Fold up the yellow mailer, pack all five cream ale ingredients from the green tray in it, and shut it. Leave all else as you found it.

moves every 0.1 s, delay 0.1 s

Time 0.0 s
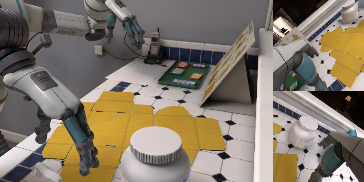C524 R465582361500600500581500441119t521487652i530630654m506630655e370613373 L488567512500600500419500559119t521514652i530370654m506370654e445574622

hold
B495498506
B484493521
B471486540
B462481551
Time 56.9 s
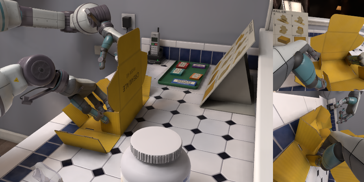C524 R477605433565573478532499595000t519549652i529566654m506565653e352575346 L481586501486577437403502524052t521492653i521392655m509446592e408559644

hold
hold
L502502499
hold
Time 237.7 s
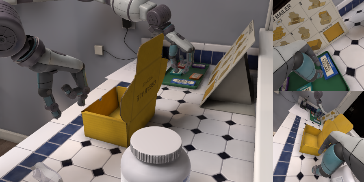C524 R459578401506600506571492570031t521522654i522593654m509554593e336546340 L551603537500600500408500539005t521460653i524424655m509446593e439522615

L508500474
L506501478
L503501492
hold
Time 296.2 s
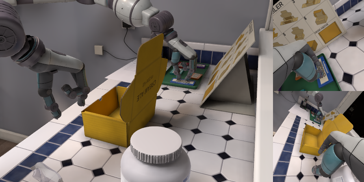C524 R459578400506600506571492570031t521522654i522593654m509554593e336546340 L553610530500600500408500539005t521460653i524424655m509446593e442525609

L497501508
L495501511
L495501511
L496501511
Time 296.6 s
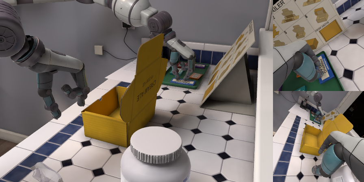C524 R459578400506600506571491570031t521522654i522593654m509554593e336546340 L552610534500600500408500539005t521460653i524424655m509446593e440524612

L497500510
L498494506
L499488502
L500484499
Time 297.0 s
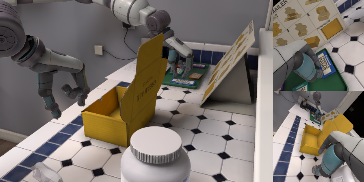C524 R459578401506600506571492570031t521522654i522593654m509554593e336546340 L551607537500600500408500539005t521460653i524424655m509446593e439524615

L500485499
L500491499
hold
hold
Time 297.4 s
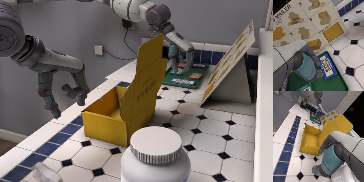C524 R459578400506600506571492570031t521522654i522593654m509554593e336546340 L551603537500600500408500539005t521460653i524424655m509446593e438523615

hold
L502500489500499500500
L504500479
L504500482
hold
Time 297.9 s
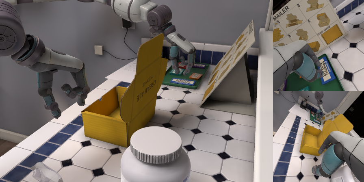C524 R459578400506600506571492570031t521522654i522593654m509554593e336546340 L552604531500600500408499538005t521460653i524424655m509446593e441523611

hold
hold
hold
hold
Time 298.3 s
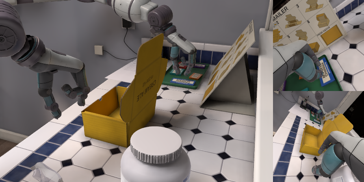C524 R459578401506600506571492570031t521522654i522593654m509554593e336546340 L552603531500600500408500538005t521460653i524424655m509446593e441523611

L501504499
L502508499
L502510499e502499496
L502509499
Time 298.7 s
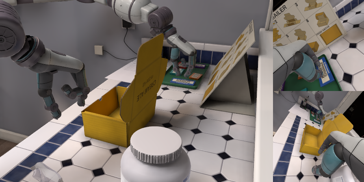C524 R459578400506600506571492570031t521522654i522593654m509554593e336546340 L553606531499600500408499538005t521460653i524424655m509446593e442524610

L502507499
L500509500
L500506500
L500505501
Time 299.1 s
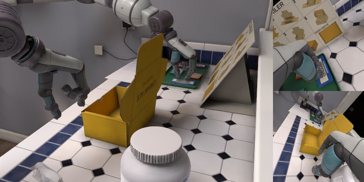C524 R459578400506600506571492570031t521522654i522593654m509554593e336545340 L553609530500600500408500538005t521460653i524424655m509446593e442524609

L498504504
L497502508
L495501511
L495501511
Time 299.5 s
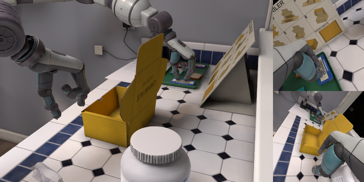C524 R459578400506600506571491570031t521522654i522593654m509554593e336545340 L552610533500600500408500538005t521460653i524424655m509446593e441525611

L496501510
L497500510
L498495506
L499489502
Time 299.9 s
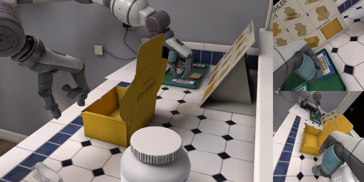C524 R459578401506600506571492570031t521522654i522593654m509554593e336546340 L551609537500600500408500538005t521460653i524424655m509446593e439525615

L500484499
L500485500
L500490500
hold
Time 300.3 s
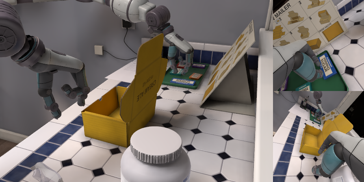C524 R459578400506600506571492570031t521522654i522593654m509554593e336545340 L550603537500600500408500538005t521460653i524424655m509446593e438523615

hold
hold
hold
L503499488
L506499478e511495484
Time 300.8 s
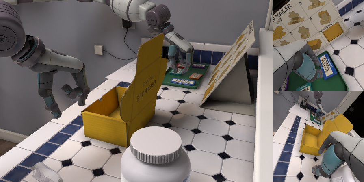C524 R459578401506600506571492570031t521522654i522593654m509554593e336545340 L551603534500600500408500538005t521460653i524424655m509446593e439523614

L505500481e509496487
hold
hold
hold
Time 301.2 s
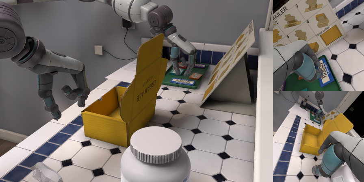C524 R459578400506600506571492570031t521522654i522593654m509554593e336546340 L552603531500600500408500538005t521460653i524424655m509446593e441522611

hold
hold
L502505499
L503508499
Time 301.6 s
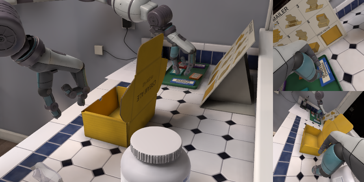C524 R459578400506600506571492570031t521522654i522593654m509554593e336546340 L552605531500600500408500538005t521460653i524424655m509446593e441522611

L503510499
L502509499500501500500
L501508500
L500507500
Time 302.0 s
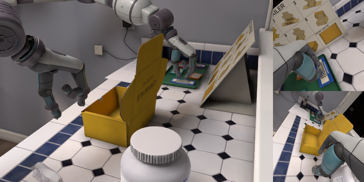C524 R459578401506600506571492570031t521522654i522593654m509554593e336546340 L553608531499600500408499539005t521460653i524424655m509446593e442524609

L500506500
L500506501
L498504504
L497502508
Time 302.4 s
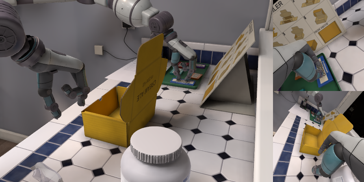C524 R459578400506600506571492570031t521522654i522593654m509554593e336546340 L553610531500600500408500539005t521460653i524424655m509446593e442525610

L496501511
L495501511
L495501511
L496500510
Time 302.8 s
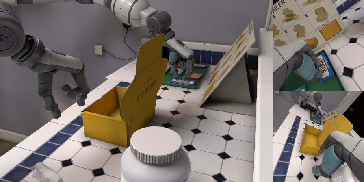C524 R459578401506600506571491570031t521522654i522593654m509554593e336546340 L551610535500600500408500539005t521460653i524424655m509446593e440525613

L498495507
L500488502
L500483499e498492502
L500485499e499492501
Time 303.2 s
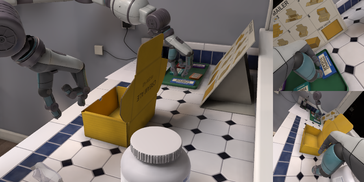C524 R459578401506600506571492570031t521522654i522593654m509554593e336546340 L551605537500600500408500539005t521460653i524424655m509446593e438524615

L500490499
hold
hold
hold
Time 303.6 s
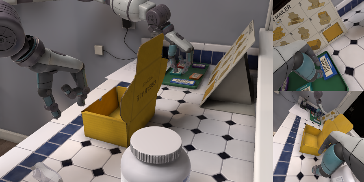C524 R459578401506600506571492570031t521522654i522593654m509554593e336546340 L551603537500600500408500539005t521460653i524424655m509446593e438522615

L503500489
L505500480
L504501483
L502501494
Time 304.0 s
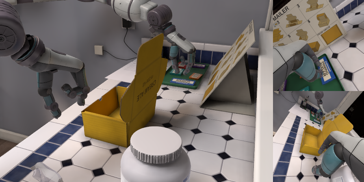C524 R459578400506600506571492570031t521522654i522593654m509554593e336546340 L552604531499600500408499539005t521460653i524424655m509446593e441523611

hold
hold
hold
hold
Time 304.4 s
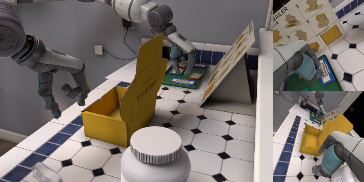C524 R459578401506600506571492570031t521522654i522593654m509554593e336546340 L552603531500600500408500539005t521460653i524424655m509446593e441523611

L501504498
L502508498
L503510498
L503509499
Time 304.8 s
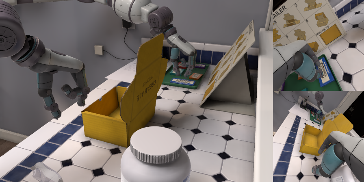C524 R459578400506600506571492570031t521522654i522593654m509554593e336546340 L553606531499600500408499539005t521460653i524424655m509446593e442524610

L501508499
L500507500
L500506500
L500506501
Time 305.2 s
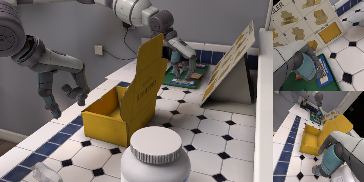C524 R459578400506600506571492570031t521522654i522593654m509554593e336546340 L553609530499600500408499539005t521460653i524424655m509446593e442525609

L498504504
L497501508
L496501511
L496501512e494496508
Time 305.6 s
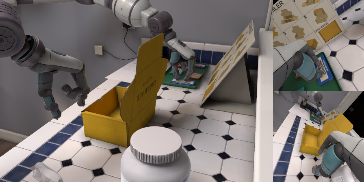C524 R459578400506600506571491570031t521522654i522593654m509554593e336546340 L552610534500600500408500539005t521460653i524424655m509446593e441525611

L496501511
L496500510
L497495506
L499489502
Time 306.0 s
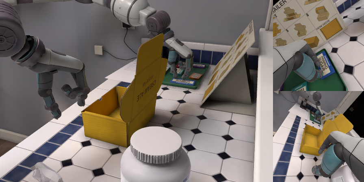C524 R459578401506600506571492570031t521522654i522593654m509554593e336546340 L551609537500600500408500539005t521460653i524424655m509446593e439524615

L500484499
L500485500
L500490500
hold
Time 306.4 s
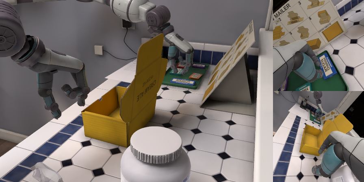C524 R459578400506600506571492570031t521522654i522593654m509554593e336545340 L550603537500600500408500539005t521460653i524424655m509446593e438523615

hold
hold
L505500487
L509500477
L508500480
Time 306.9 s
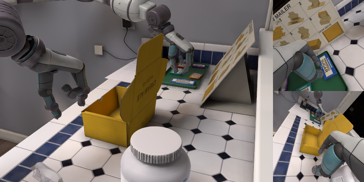C524 R459578401506600506571492570031t521522654i522593654m509554593e336545340 L552603532499600500408500539005t521460653i524424655m509446593e441523612

hold
L500500500
hold
hold
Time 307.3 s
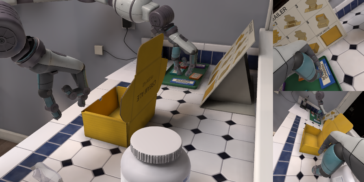C524 R459578401506600506571492570031t521522654i522593654m509554593e336545340 L553603531499600500408499539005t521460653i524424655m509446593e442523610

hold
L500502499t500504500i499496500
L500503500t500507500i499492500
L500503501t500510500i498490500
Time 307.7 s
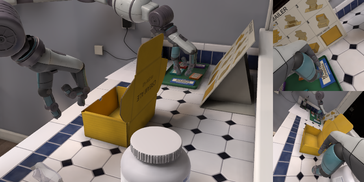C524 R459578400506600506571492570031t521522654i522593654m509554593e336545340 L553604530500600500408499539008t521462653i523422655m509446593e442523610

L500503501t501511500i499489500
L499503500t501511500i499489500
L499503500t500511500i499489500
L500503500t500511500i499489500
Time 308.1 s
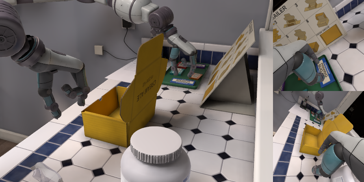C524 R459578401506600506571492570031t521522654i522593654m509554593e336545340 L553605531500600500408500539031t522477653i522406655m509446593e442524610

L500504501500499500500t500511500i500490500
L499504501t500511500i500490500
L499503501t500512500i500489500
L500503500t500512500i500489500e501498499
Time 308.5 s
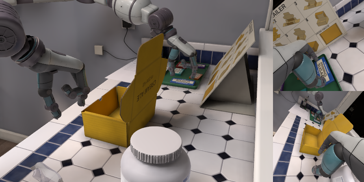C524 R459578400506600506571492570031t521522654i522593654m509554593e336545340 L553607531500600500408500539049t521489653i521394655m509446593e441524610

L500503500t500511500i500489500e501497499
L499503500t500511500i500490500
L500502501t500511500i500493500
L500503501i500494500
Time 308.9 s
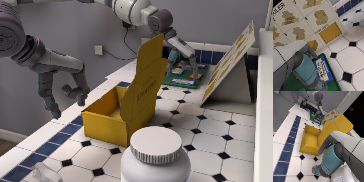C524 R459578400506600506571492570031t521522654i522593654m509554593e336546340 L552608531500600500408500539074t521507653i521378655m509446593e442524610

L499503500
L499503500
L500503501
L500504501
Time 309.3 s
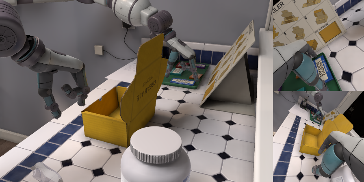C524 R459578400506600506571492570031t521522654i522593654m509554593e336546340 L552609531500600500408500539078t521509653i521376655m509446593e442524610

L499505500
L497504500
L495501501
L494500503
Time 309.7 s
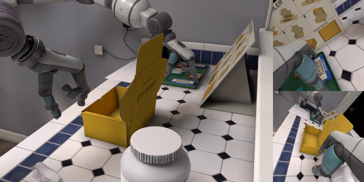C524 R459578400506600506571492570031t521522654i522593654m509554593e336546340 L551611532500600500408500538078t521510653i521376654m509446593e441525611

L494500503
hold
Li500499500
hold
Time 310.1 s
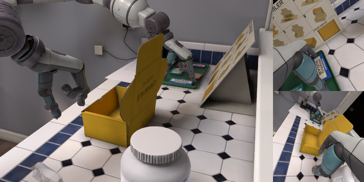C524 R459578401506600506571492570031t521522654i522593654m509554593e336546340 L550611532500600500408500539078t521510653i521376654m509446593e440525612

Li500499500
Lt500498500i500502500
L501502500t500495500i500505500
L502504499t500495500i500505500
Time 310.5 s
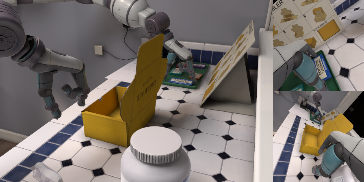C524 R459578400506600506571492570031t521522654i522593654m509554593e336546340 L550611532500600500408500539076t521508653i521378655m509446593e440525612

L503506499t500495500i500501499
L502508499t500495500i500499499
Lt500495500i500498499
Lt500496500i501493498
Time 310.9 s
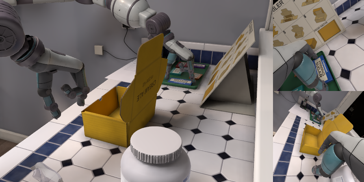C524 R459578400506600506571491570031t521522654i522593654m509554593e336546340 L551611532501600499408501538066t522501653i521382656m509446593e441525611

Lt500498501i501498500
Lt500495501i500502501m500500497
L500503500i500504501m500500496
L500501500t500494500i500506501m500501496
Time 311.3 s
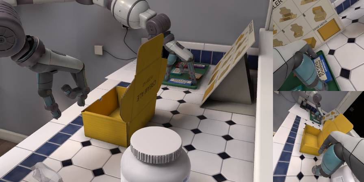C524 R459578401506600506571492570031t521522654i522593654m509554593e336546340 L551612532500600500408500538068t522501654i521379655m509446591e441526611

L500498500t500493500i500507501m500500496
L500492500t500492501i500507502m500500496
L500482500t501489501i500506501m500500496
L500474500t501486501i500506501m500500496e498489503
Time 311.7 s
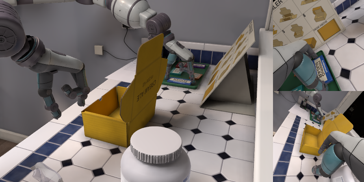C524 R459578401506600506571492570031t521522654i522593654m509554593e336546340 L551610532500600500408500538068t521502653i521381656m509446586e441525612

L499481500i500510502
Lt500487501i500513502m500499497
L500500500t500487501i500515502m500499497
hold
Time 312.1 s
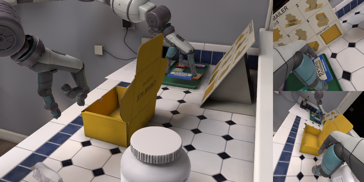C524 R459578400506600506571492570031t521522654i522593654m509554593e336546340 L551604532500600500408500539067t522500653i521380655m509445581e440522612

hold
Lt500485501i501514502m500499498
L498489498500507500500t500488500
L496472494500519500500t500493499i501504499
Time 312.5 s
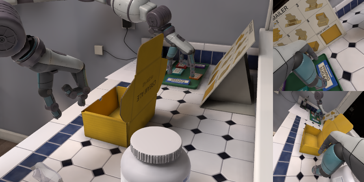C524 R459578400506600506571492570031t521522654i522593654m509554593e336546340 L550603532500600500409499542046t522485654i522394657m509444579e440522613

L500501500500499500500t500506499i500487497m500502514
Lt499505499i499489497
Lt499501500i499496499
Lt500495500i500503500
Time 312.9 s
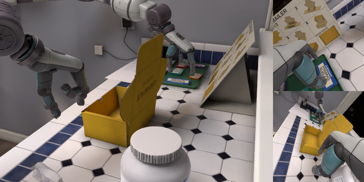C524 R459578401506600506571492570031t521522654i522593654m509554593e336546340 L550603531500600500409500541052t521488653i521385655m509446591e440523613

Lt500495500i500505500
Lt500496500
Li500503500
Lt500498500i500504500
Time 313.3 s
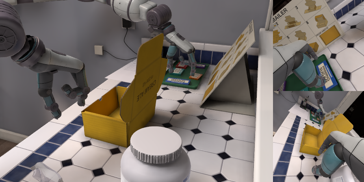C524 R459578401506600506571492570031t521522654i522593654m509554593e336546340 L550603531500600500409500541044t521482653i521391655m509446593e440523613

Lt500498500i500504500
Lt500497500i500504500
Li500504500
Lt500497500i500505500
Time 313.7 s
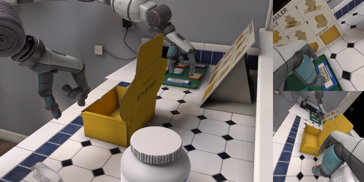C524 R459578400506600506571492570031t521522654i522593654m509554593e336546340 L551603532500600500409499541038t521479653i521396655m509446593e440523613

Li500504500
Lt500497500i500505500
Lt500497500i500505500
Lt500497500i500505500
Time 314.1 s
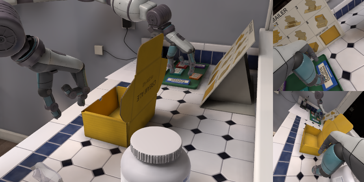C524 R459578400506600506571492570031t521522654i522593654m509554593e336546340 L550603532500600500409499541032t521476653i521402655m509446593e440523613

Lt500497500i500505500
Lt500497500i500505500
Lt500497500i500505500
Lt500496500i500506500
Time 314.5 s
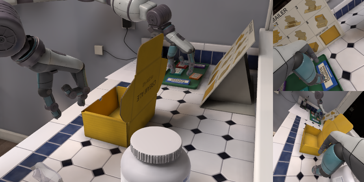C524 R459578400506600506571492570031t521522654i522593654m509554593e336546340 L550603532500600500409499541026t521473653i522407655m509446593e440523613

Lt501496500i501506500
Lt500496500i501506500
Lt500496500i501506500
Lt500496500i501505500
